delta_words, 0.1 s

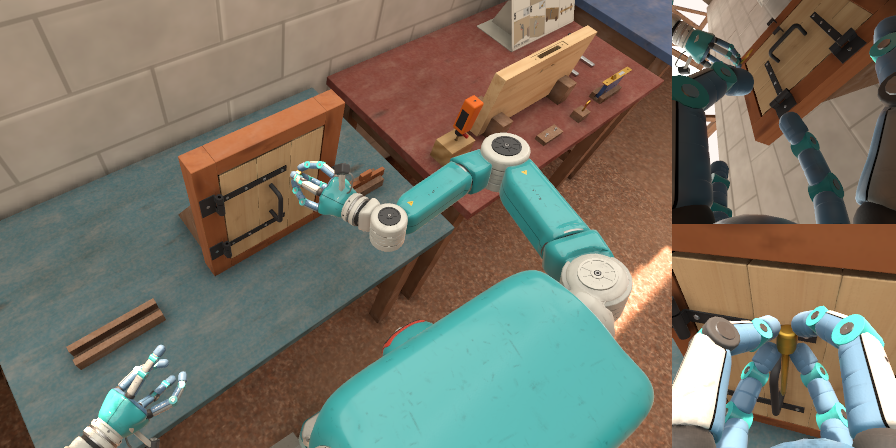R 8 728 592, -78 14 61, 51 70 50, 14, tips 0 -13 124, 16 0 123, 0 15 123, -13 0 123. L -214 876 245, 53 8 85, -4 100 -7, 126, tips 0 74 123, 35 0 123, 0 -75 123, -5 0 122. Camera 1078, 9 83 55, 99 -11 0

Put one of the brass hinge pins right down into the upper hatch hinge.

R left 41 up 25 near 21 tipaway 0 close 14t500506497i491501496m499492496r504500498 L right 0t500501500i500500500m500501500r500500500
